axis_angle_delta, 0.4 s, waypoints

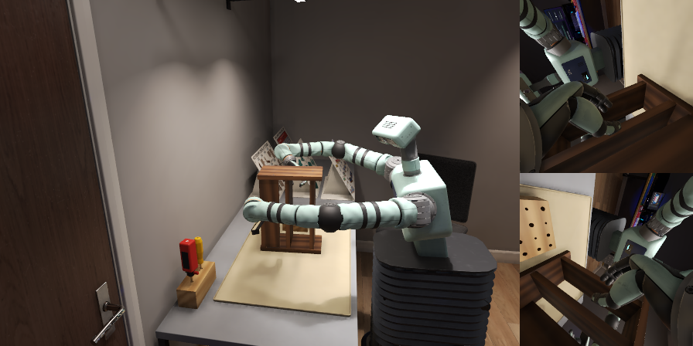R 552 -162 234, 5 84 -54, -99 -4 -15, 26, tips 13 20 105, 18 58 105, 4 59 105. L 558 131 179, 3 -84 -54, 100 4 0, 28, tips 12 -19 104, 18 -60 105, 3 -60 105. Base. Camera 338 1479 821, 22 -93 -31, -98 -22 -4

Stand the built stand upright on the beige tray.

right position: 1.7 5.2 -5.3; rotation: -0.04 1.00 0.03 8.4; gripper: 2.8; thumb: 0.0 -0.1 0.1; index: 0.0 0.1 0.0; middle: 0.0 0.0 0.0
left position: 0.1 -1.4 0.0; gripper: 2.8; thumb: 0.0 0.1 0.0; index: 0.0 -0.1 0.0; middle: 0.0 -0.1 0.0
base: 0.0 0.0 0.0
